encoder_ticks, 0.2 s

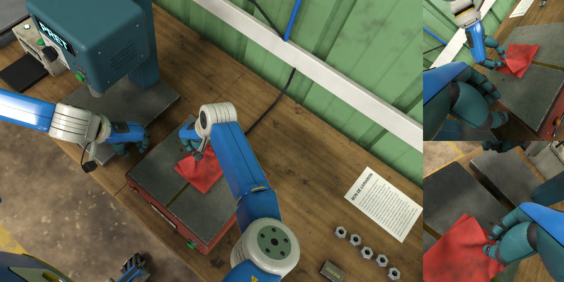R joints 72 13 -74 59 85 -64 -34, 568 100 42, 0 -30 -95, 0 95 -30, 0, tips 15 42 123, 21 55 125, 4 54 124. L joints 24 78 -45 137 39 -57 50, 438 210 105, 0 0 -100, -93 37 0, 24, tips 15 -27 124, 21 -66 126, 4 -67 125. Torso joints 803. Base. Camera 233 -165 937, 39 26 -89, 65 -76 6
2864,2193,1209,2715,3014,1324,1656,0,15,42,123,21,55,125,4,54,124,2325,2934,1538,3607,2497,1401,2623,24,15,-27,124,21,-66,126,4,-67,125,803,0,0,2048

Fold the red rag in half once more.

2865,2185,1206,2706,3009,1326,1658,0,16,48,121,20,51,123,4,53,124,2326,2933,1537,3608,2497,1400,2623,24,15,-27,124,21,-66,125,4,-67,125,803,0,0,2048
